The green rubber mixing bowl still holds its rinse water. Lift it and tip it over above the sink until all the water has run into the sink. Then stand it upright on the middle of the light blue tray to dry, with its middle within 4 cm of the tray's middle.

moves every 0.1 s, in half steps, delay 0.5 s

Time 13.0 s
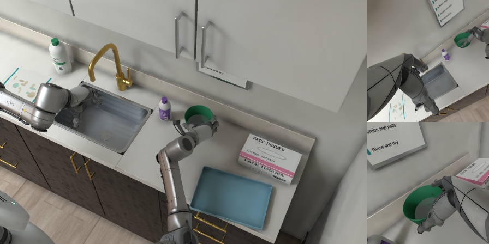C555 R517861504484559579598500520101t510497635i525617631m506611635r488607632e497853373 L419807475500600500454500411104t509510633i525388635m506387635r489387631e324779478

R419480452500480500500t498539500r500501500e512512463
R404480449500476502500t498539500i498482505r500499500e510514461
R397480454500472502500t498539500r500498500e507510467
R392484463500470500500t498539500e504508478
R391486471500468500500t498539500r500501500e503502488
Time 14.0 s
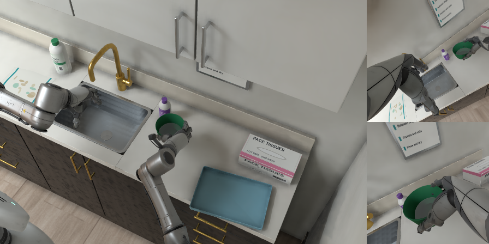C555 R486856489464559573589499545101t510497635i525618631m506611636r489607631e500858360 L419806475500600500454500411104t509510633i525388635m506387635r489387631e324779478

R415514575500460502500t497539500r500498500e490458577
R430520587500462500500t497539500r500499500
R449516592501466494500t497539500
R466510586501472486500t497539500
R484500562502482476500t497539500r500499500
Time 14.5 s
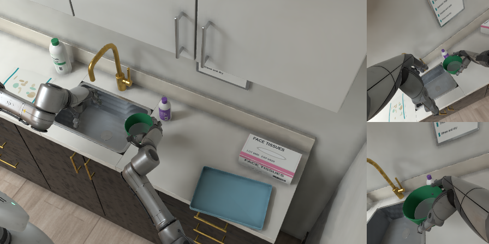C555 R457856492443559557570500571101t510497635i525617631m506611635r489607632e499857365 L419807475500600500454500411104t509510633i525388635m506387635r489387631e324779478

R495490533505492465500t497539500i498483505
R499488508506500459500t497539500
R500490498506502459500t497539500
R498496496506500459500t497539500e492486517
R496500498504500459500t497539500r501500500
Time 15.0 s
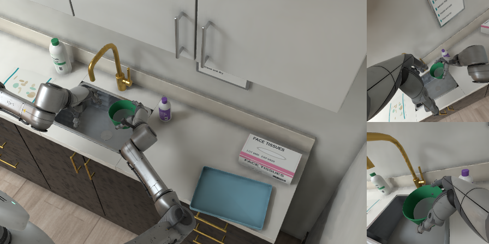C555 R442862513432563537545497589100t510497635i525617631m507611635r489607632e495843386 L419807475500600500454500411104t509510633i525388635m506387635r489387631e324779478

R494502499504500461500t496539500
R494504497505500465500t496538500m501483501r500499500
R494504497505500467500t496538500r500498500
R491506495503500468500t496538500
R492506497503500468500t496539500r500501500e486492518
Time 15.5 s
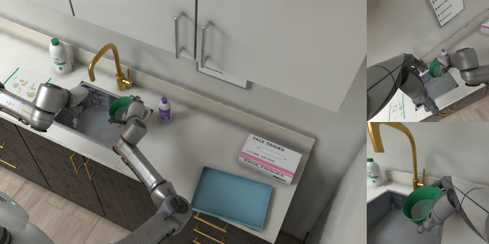C555 R442861516457581539539478589101t510497635i525618631m506611635r489607632e493837393 L419806475500600500454500411104t509510633i525388635m506387635r489387631e324779478

R492506497503500470500t496539500r500502500e486492518
R492506497503500470500t496539500i498484504r500501500e483494516
R489504495503500470500t496539500r500497500e481494516
R487504495503500470500t496539500r500496501e480496516
R487504495503500470500t496539500r499500500e478496516
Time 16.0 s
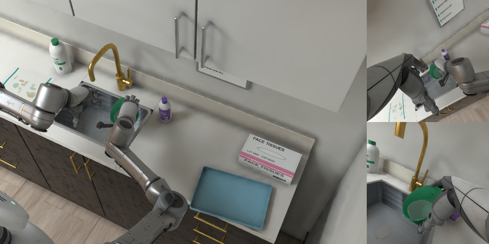C555 R442864516485589542530464588101t510497635i525618631m507611636r489607632e489836396 L419807475500600500454500411104t509510633i525388635m506387635r489387631e324779478

R487502495503500470500t496539500i499485504r500502500e478494516
R487500495505500469500t496539500r500499500e478494516
R485500495505500471500t496539500e476494519
R485498495503500472500t496539500r500497500
R485496495503502470500t496539500r500501500
